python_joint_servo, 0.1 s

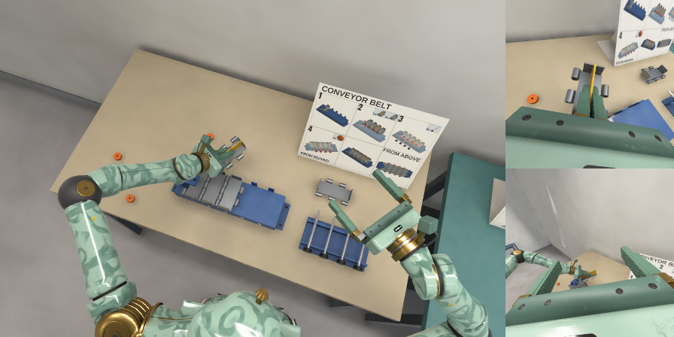R joints 68 63 -13 134 -112 65 8, 419 -187 534, 69 72 -7, 72 -69 -2, 110. L joints 116 39 -139 99 1 -12 -67, 615 156 156, 65 -51 -56, -62 -78 -2, 3. Torso joints 350. Base. Camera 150 -27 1219, 37 8 -93, 21 -98 0
right.servo_j([1.194, 1.097, -0.219, 2.334, -1.946, 1.136, 0.144])
right.gripper.move(0.110)
left.servo_j([2.020, 0.676, -2.423, 1.733, 0.016, -0.207, -1.178])
left.gripper.move(0.003)
torso.move(0.350)
base.move(0.000, 0.000, 0.000)

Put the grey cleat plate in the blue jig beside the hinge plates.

right.servo_j([1.197, 1.095, -0.223, 2.333, -1.950, 1.136, 0.145])
left.servo_j([2.020, 0.678, -2.422, 1.732, 0.015, -0.205, -1.178])
left.gripper.move(0.000)
base.move(-0.002, -0.038, 0.071)
